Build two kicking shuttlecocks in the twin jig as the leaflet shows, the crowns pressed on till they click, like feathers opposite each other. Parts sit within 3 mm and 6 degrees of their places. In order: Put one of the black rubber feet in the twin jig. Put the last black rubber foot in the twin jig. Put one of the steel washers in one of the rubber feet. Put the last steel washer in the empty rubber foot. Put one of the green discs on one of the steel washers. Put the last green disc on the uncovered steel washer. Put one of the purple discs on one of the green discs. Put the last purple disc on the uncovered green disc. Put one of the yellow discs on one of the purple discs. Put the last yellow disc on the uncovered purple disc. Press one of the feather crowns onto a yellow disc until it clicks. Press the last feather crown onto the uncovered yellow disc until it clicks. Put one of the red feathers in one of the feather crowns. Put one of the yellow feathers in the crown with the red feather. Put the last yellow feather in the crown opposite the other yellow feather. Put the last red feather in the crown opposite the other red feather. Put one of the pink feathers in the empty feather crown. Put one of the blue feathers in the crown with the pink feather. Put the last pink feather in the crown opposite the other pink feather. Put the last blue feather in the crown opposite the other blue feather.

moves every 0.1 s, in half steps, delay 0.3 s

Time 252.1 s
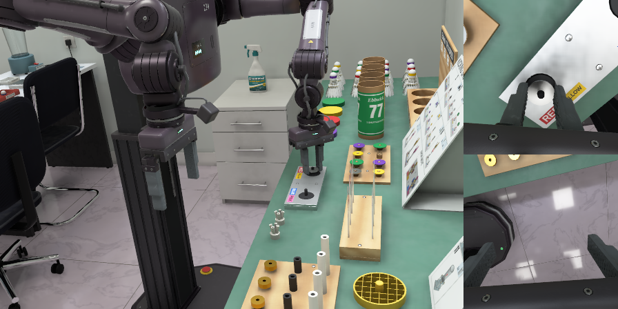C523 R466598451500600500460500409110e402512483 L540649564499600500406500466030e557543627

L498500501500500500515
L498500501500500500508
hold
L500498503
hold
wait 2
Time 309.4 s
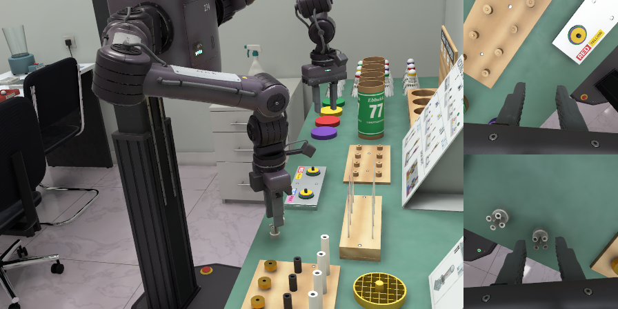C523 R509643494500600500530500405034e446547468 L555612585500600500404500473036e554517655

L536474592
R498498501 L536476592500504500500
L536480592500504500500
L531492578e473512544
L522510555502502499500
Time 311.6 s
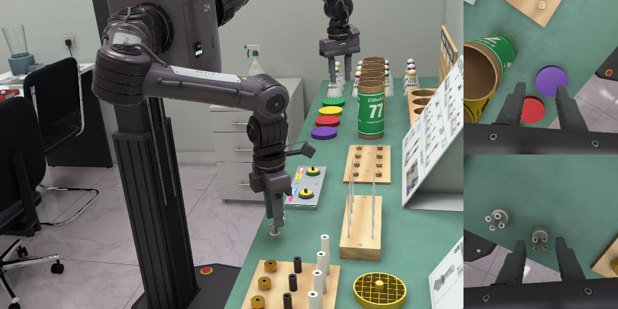C523 R509645494500600500530500405034e446547468 L573606628500600500402500479036e539522692

R499512498
R498504501
hold
hold
R498498501499500498476
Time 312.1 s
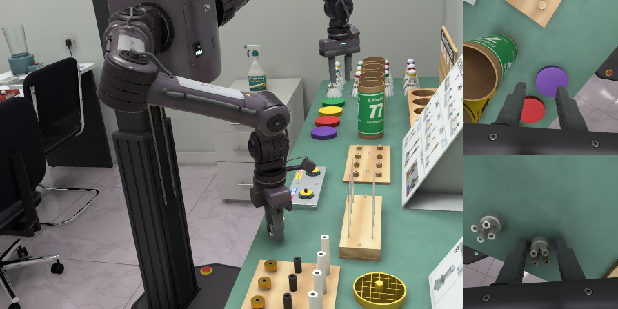C523 R509653494500600500530500405034e448550468 L573606628500600500402500479036e539522692

hold
hold
hold
hold
hold
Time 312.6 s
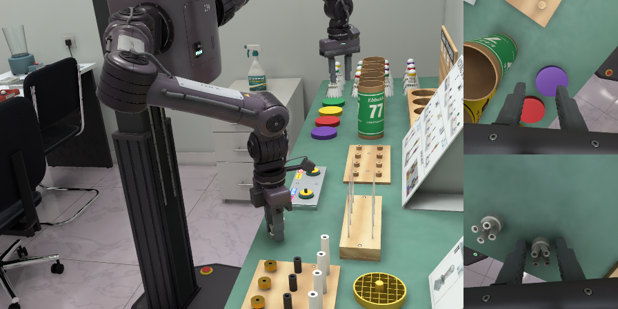C523 R509653494501600500530499405029e448551468 L573606628500600500402500479036e539522692

R499496498
R500474500
R503452508
R517450534500496500500
R534458562501492502500e557488508
R543470577501488502500
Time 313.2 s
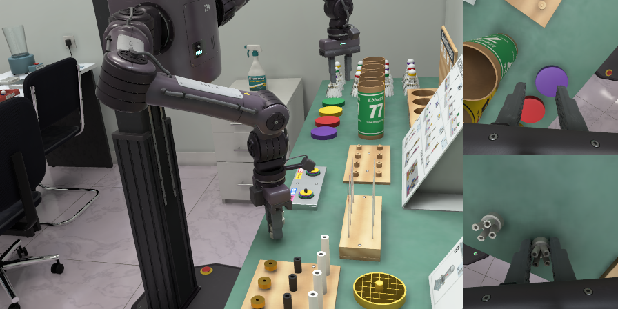C523 R509651494501600500530500405021e447550468 L573606628500600500402500479036e539522692

R545480583500486500500
R546484588500488500500e595486533
R548486591500488500500e601470541
R550484590499486498500e596472549
R543490585500486500500e583486551
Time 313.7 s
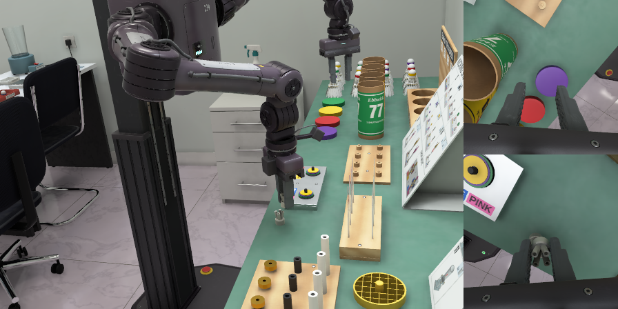C523 R518641511500600500538500408021e461548471 L573606628500600500402500479036e539522692

R528508553
R511526519
R501524502
R498514497
hold
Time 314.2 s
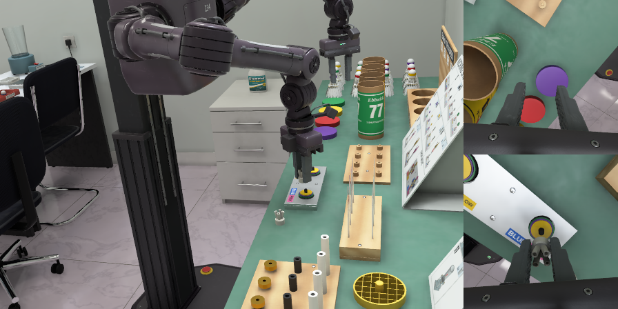C523 R531639533500600499548500412021e484543483 L573606628500600500402500479036e539522692

hold
hold
hold
R499500498
hold
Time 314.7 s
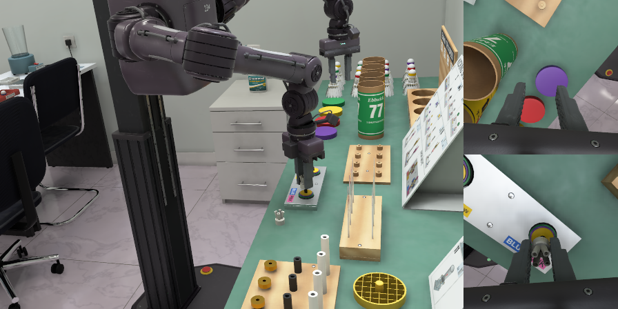C523 R531643533500600500548500412021e485545484 L573606628500600500402500479036e539522692

hold
R499502498
R500506497
R500506497
R499504498
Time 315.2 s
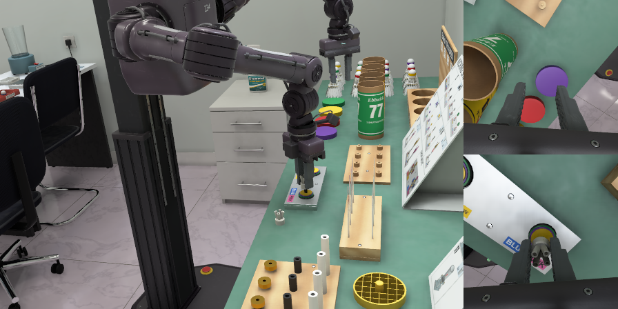C523 R531643533500600500548500412021e485545484 L573606628500600500402500479036e539522692

R497506500
R496506501
R498506501
R500508500
R499508498
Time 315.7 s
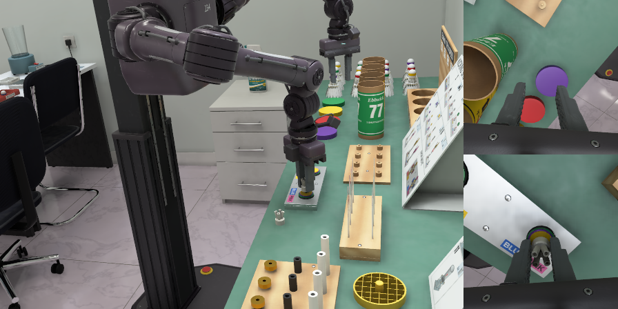C523 R532645533500600500548500412021e485546484 L573606628500600500402500479036e539522692

R496506498
hold
hold
R499500498
hold
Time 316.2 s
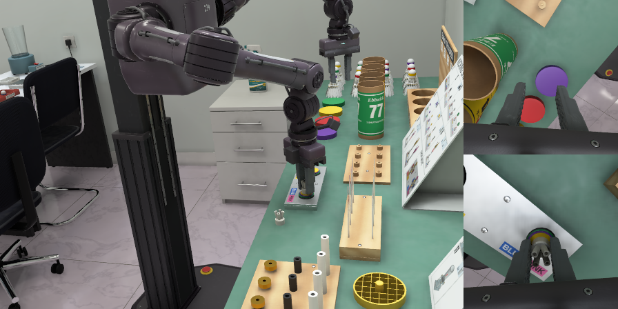C523 R532646533500600500548500412021e485547484 L573606628500600500402500479036e539522692

hold
hold
R497498500
hold
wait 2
R497500500500500500514
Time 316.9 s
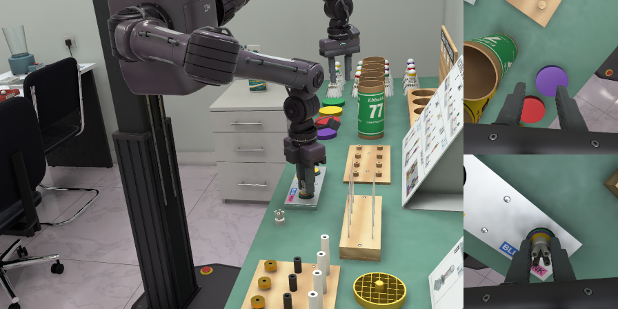C523 R532646533500600500548500412021e485547484 L573606628500600500402500479036e539522692

R497500500500500500512
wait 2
R499494498
R499474498
R495452493
R484436477e476450480
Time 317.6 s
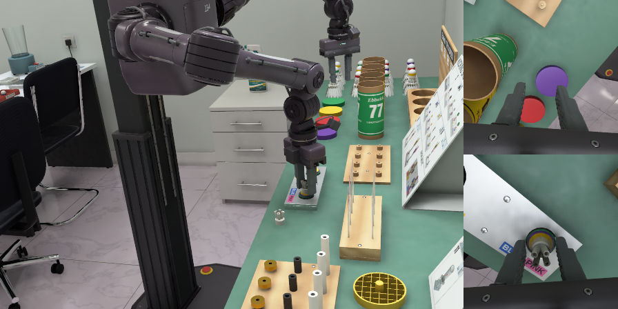C523 R532646533500600500548500412035e485547484 L573606628500600500402500479036e539522692

R467438460500498500500e461442473
R451470442e438470461
R439506428500498500500e427496459
R434518422500496500500
R437524429
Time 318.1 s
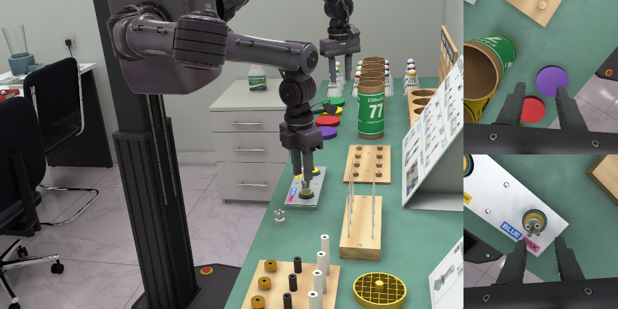C523 R529634528500600500549500413033e479538480 L573606628500600500402500479036e539522692

R457536460
R479538488
R492528499
R498514501
R498504501
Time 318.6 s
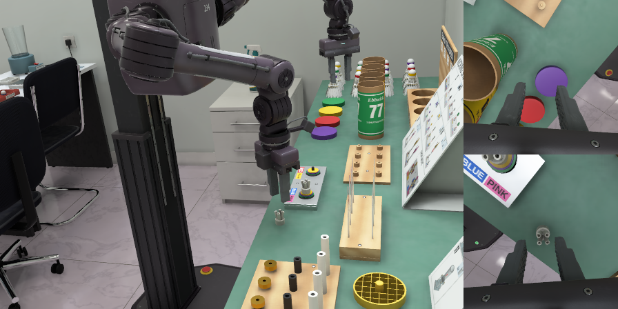C523 R513639510501600500550500414033e459539470 L573605628500600500402500479036e539522692

hold
hold
hold
R499518498500502500500
R501536494500506500500
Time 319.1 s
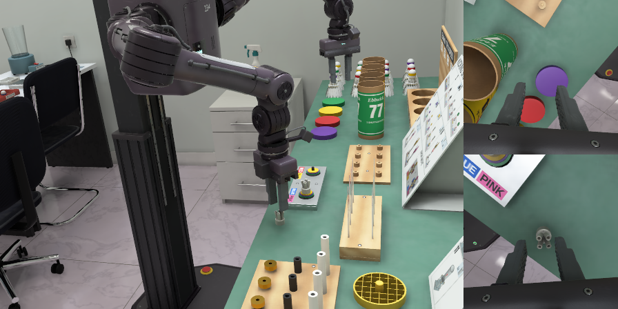C523 R513643510500600500550500414033e460541470 L573606628500600500402500479036e539522692

R499540496
R498534497
R497522500
R497510500
R497504500
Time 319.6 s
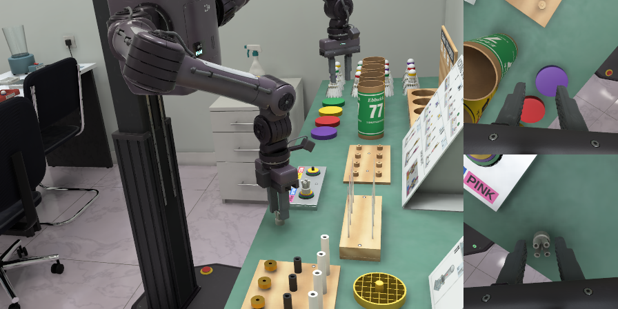C523 R513650509500600500548500412033e461544471 L573606628500600500402500479036e539522692

hold
hold
R498498501500500500477
hold
hold
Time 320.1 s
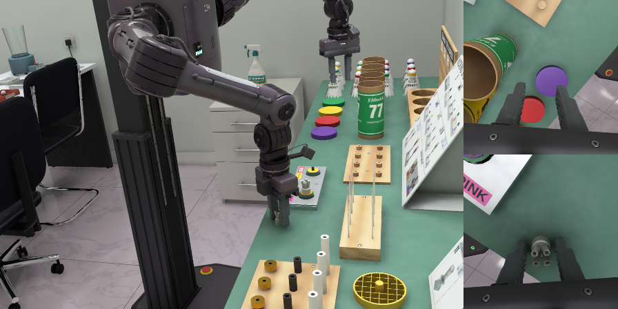C523 R513653509500600500548500412033e461546471 L573606628500600500402500479036e539522692

hold
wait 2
R497494500
R497474500e499482498
R501450502
R505426511
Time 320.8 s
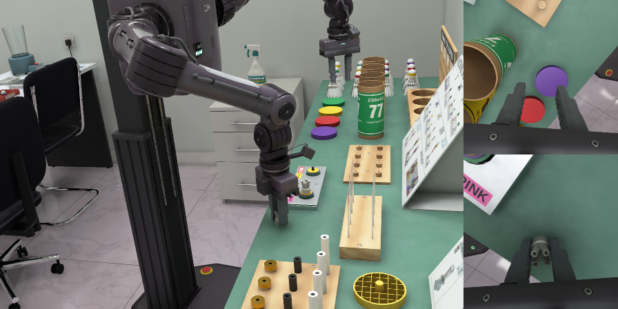C523 R513653509500600500548500412021e462546471 L573606628500600500402500479036e539522692

R513416525
R528432549
R540456573e571478528
R542482586
R543500592
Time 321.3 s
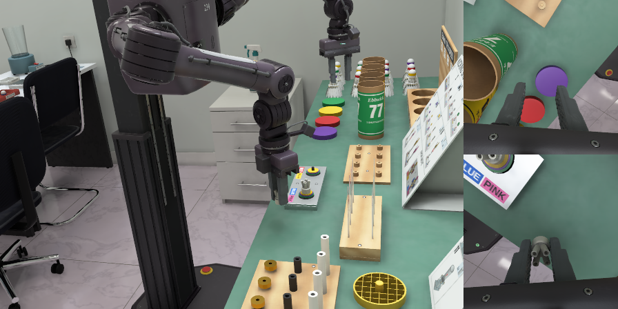C523 R514638512501600500548499412021e461539471 L573605628500600500402500479036e539522692

R545510591
R546512588
R543510587e575512567
R542508590e570506570
R541510591
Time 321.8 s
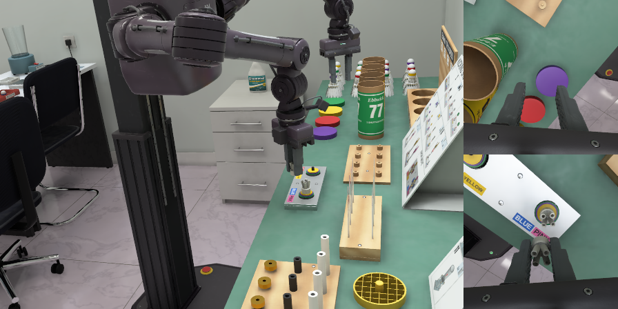C523 R527634535500600499548500412021e483538482 L573606628500600500402500479036e539522692

R534514586e556504578
R521526556e537500559
R510532525e519506533
R501526504
R496512498
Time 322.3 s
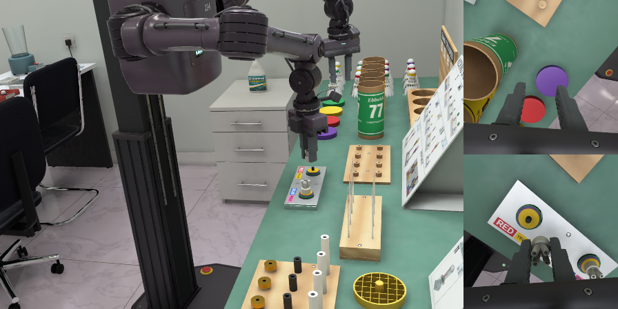C523 R539637560500600499548500412021e502541503 L573606628500600500402500479036e539522692

R496504498
hold
hold
hold
hold
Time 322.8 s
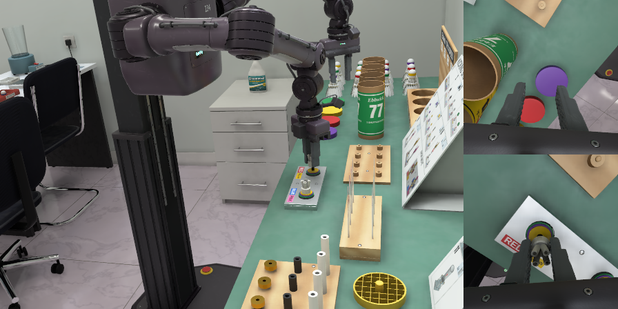C523 R540643563500600500548500412021e504542507 L573605628500600500402500479036e539522692

hold
hold
R498498497
hold
R496500498
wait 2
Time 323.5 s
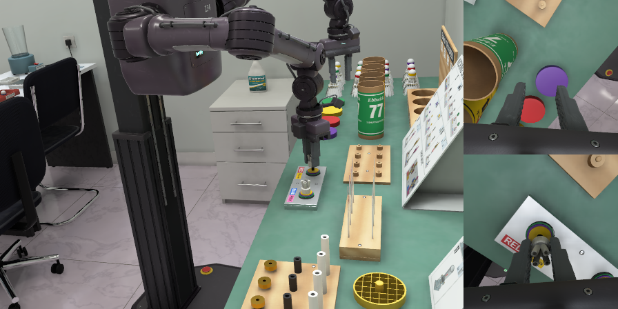C523 R540643563500600500548500412021e504542507 L573606628500600500402500479036e539522692

R498500501
R500504503
R502508503
R502506503
R498504501
R497504500
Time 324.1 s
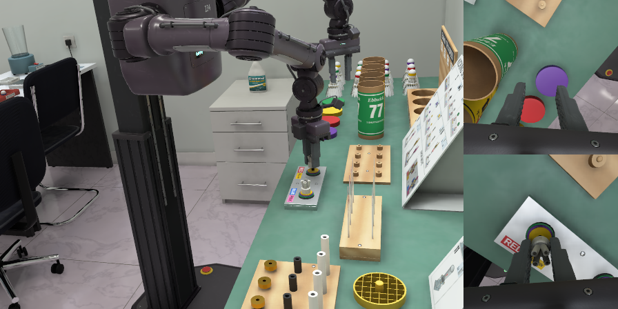C523 R540644563500600500548500412021e504543507 L573606628500600500402500479036e539522692

R496506498
R497508500
R499508498
R497506500
R497506500
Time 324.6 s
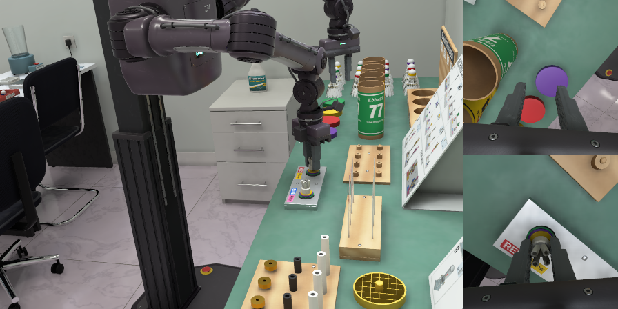C523 R541646564500600500548500412021e505544508 L573606628500600500402500479036e539522692

hold
R499500498
hold
hold
hold
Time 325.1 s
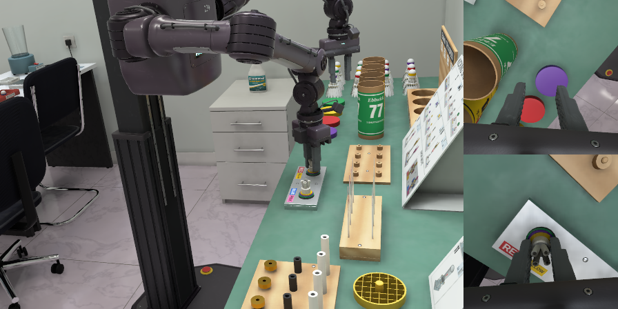C523 R541646564500600500548499412021e505544508 L573606628500600500402500479036e539522692

hold
R497500500
R497500500500500500515
R497500500502498499512
hold
R497500500500500500500
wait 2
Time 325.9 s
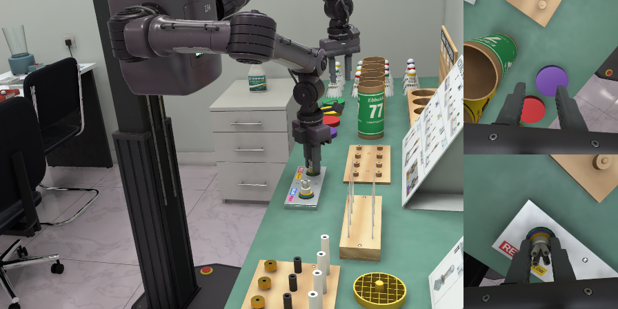C523 R541646564500600500549500413021e505544508 L573606628500600500402500479036e539522692

R497494500
R496474498
R498448497
R499420496e494446492
R498402494500500500491e491422494
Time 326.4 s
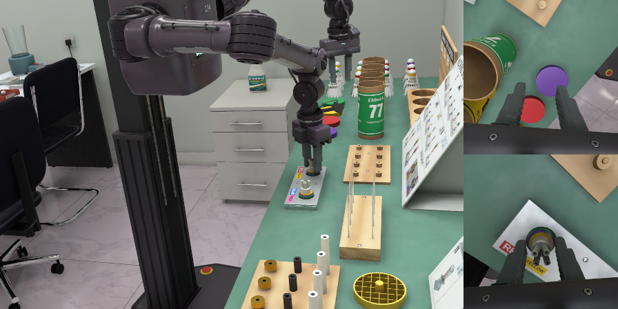C523 R541646564500600500548500413033e505544508 L573606628500600500402500479036e539522692

R502404479500498500500e483408497
R508418463500494500500e476420490
R516436440498476501500
R522454420498454501500
R524472407498448501500
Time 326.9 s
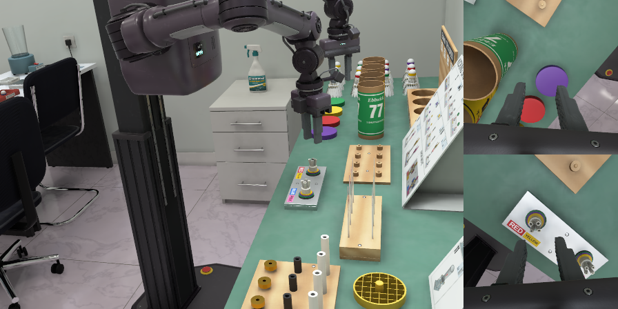C523 R542623560501600500550499413027e502527505 L573606628500600500402500479036e539522692

R525482401498454501500
R527486397498456501500
R530486397498456501500
R530488400500456500500
R525494408500460500500
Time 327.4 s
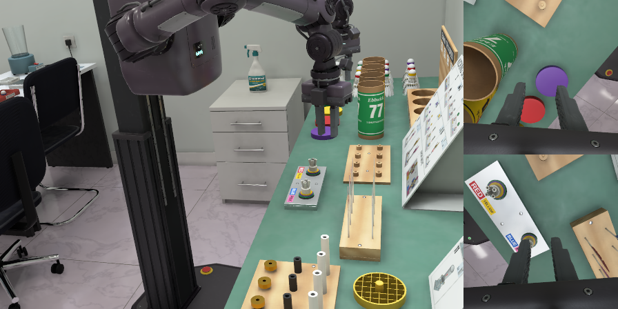C523 R548613536500600499580500440024e493517497 L573606628500600500402500479036e539522692

R516506432497472500500
R507516465497482500500
R502516489
R500510497
hold
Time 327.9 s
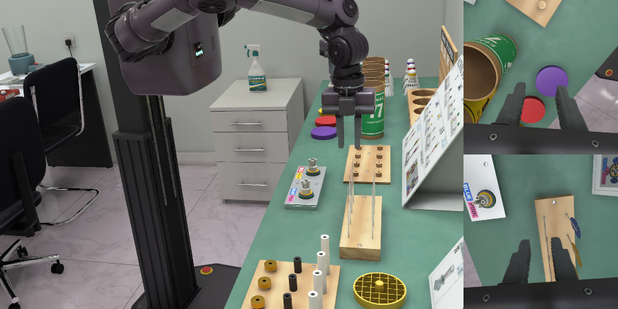C523 R555613513499600498595500470024e489515494 L573606628500600500402500479036e539522692

hold
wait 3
R496500501
hold
hold
R497498500
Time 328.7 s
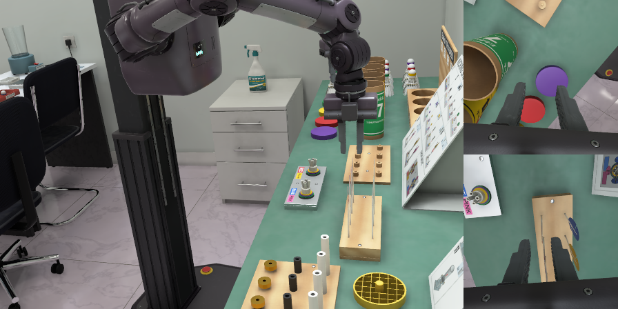C523 R556615513500600498596500472024e489516494 L573606628500600500402500479036e539522692

hold
R497500500
R499520498
R499544498
R500558497
R500562497e516548498
R499548498e512546496
R496528498e506526498
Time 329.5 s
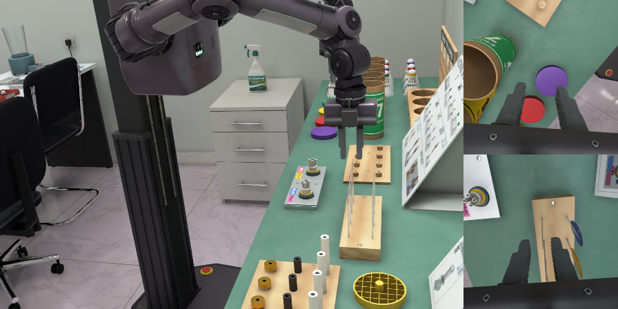C523 R556620513499600498596500472024e491519494 L573606628500600500402500479036e539522692

R496514498
R497508500
hold
R497500500
R497500500500498500476
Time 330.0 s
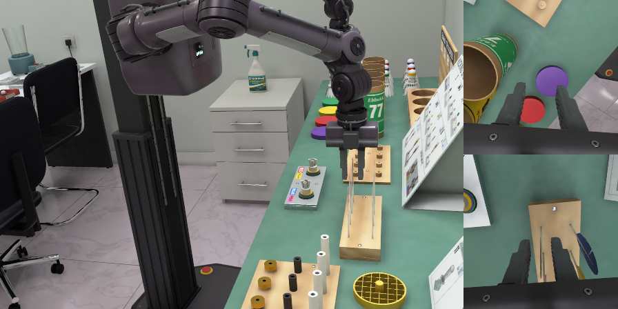C523 R556631512499600498596500472024e493527493 L573606628500600500402500479036e539522692

hold
hold
hold
hold
hold
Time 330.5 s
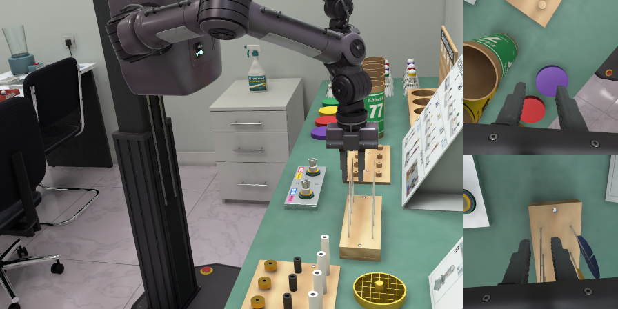C523 R557632513499600498596500473024e493528494 L573606628500600500402500479036e539522692

R497496500
R497490500
R497480500
R497462500
R497446500
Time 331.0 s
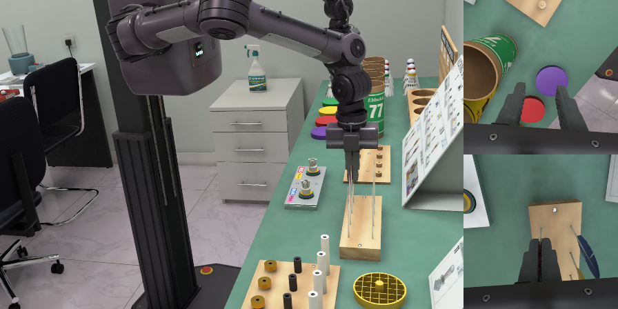C523 R557632513499600498596500473001e493527494 L573606628500600500402500479036e539522692

R497448500
R497460502
R497478502
hold
hold
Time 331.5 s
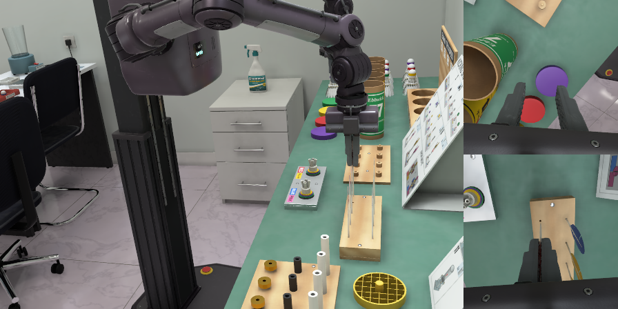C523 R557621513500600498596500473001e491522493 L573606628500600500402500479036e539522692

R492498523500484503500
R484496550498464504500
R481490570497450507500e525482539
R478488580496442508500e527476547
R477490581496440508500e526478550
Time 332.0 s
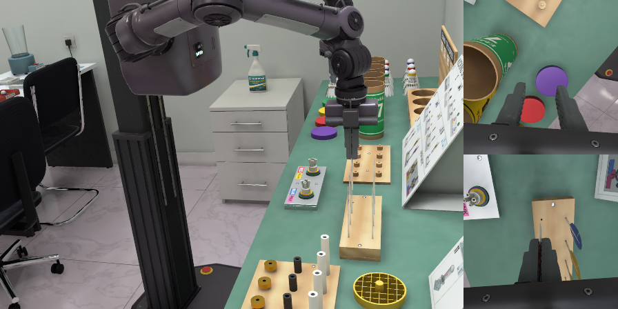C523 R556618515499600498598501478001e491521494 L573606628500600500402500479036e539522692

R477494581497440510500e527482552
R478494580497438510500e528484556
R477494581497438510500e525486559
R478490580497440507500e521484564
R480488576497440507500
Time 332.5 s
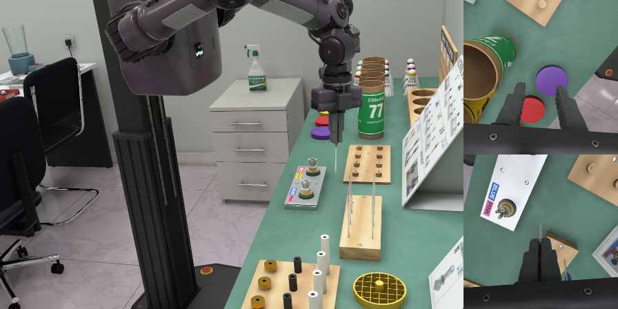C523 R551616537494599492595508532001e498514506 L573606628500600500402500479036e539522692

R480488576497440510500
R480490576497440510500
R480494566497444507500
R484500553499452506500
R489516530500472503500
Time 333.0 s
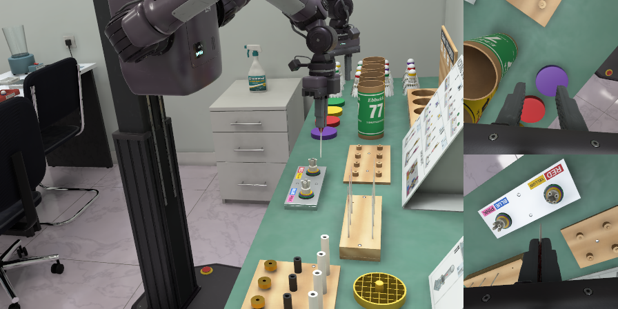C523 R546614559492598484559517579001e503509523 L573606628500600500402500479036e539522692

R495528506
R497524495500500500500
R498514494
hold
hold
